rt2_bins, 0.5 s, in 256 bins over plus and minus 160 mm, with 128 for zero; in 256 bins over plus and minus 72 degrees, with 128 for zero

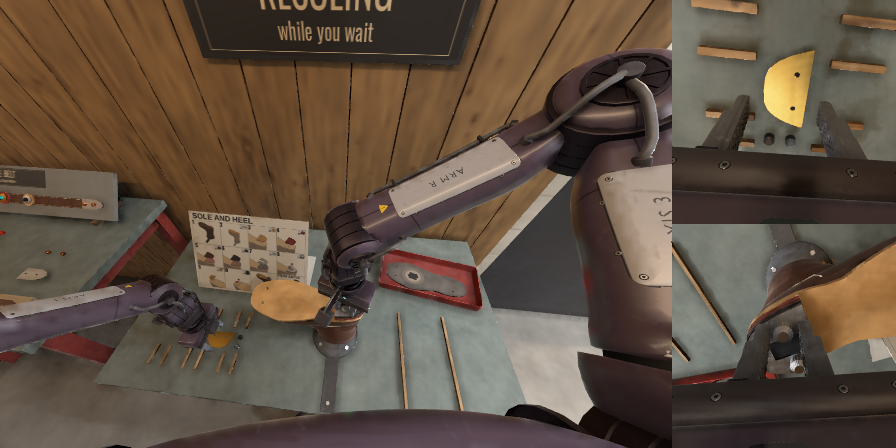R 348 -42 273, 0 -1 -100, 47 88 0, 27. L 380 359 51, 0 0 -100, 99 -16 0, 62. Base. Camera 135 -4 800, 68 -5 -74, -7 -100 0

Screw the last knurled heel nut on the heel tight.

0 128 128 128 128 128 233 193 128 128 128 128 128 128 112 128 128 128
